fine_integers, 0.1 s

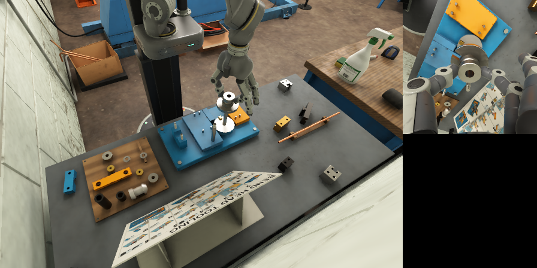R 532 69 215, 1 -1 -100, 86 51 0, 37, tips 0 -32 176, 30 94 177, 0 29 178, -30 95 176. Base. Camera 967 -287 729, -51 29 -81, 47 88 2
53246,6906,21498,15400,27193,-68,3692,0,-3160,17557,3034,9426,17666,0,2863,17772,-3035,9450,17641,0,0,0

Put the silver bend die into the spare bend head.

53145,6891,21388,15254,27132,-160,2231,0,-590,16598,3034,9501,17622,0,-1130,15970,-3034,9495,17640,1,1,6
